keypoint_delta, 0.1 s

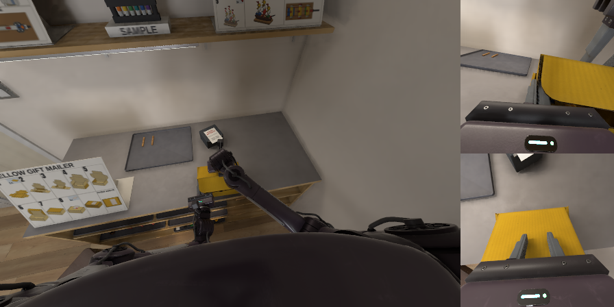R -42 643 367, -5 93 37, 99 0 14, 40. L -148 702 318, -20 11 97, 98 -8 21, 3. Base. Head -9 54. Camera 1605, 0 81 58, 100 0 0

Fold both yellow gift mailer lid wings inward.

R500501499500500501500500501 L500500500518500504481503496 B500500500
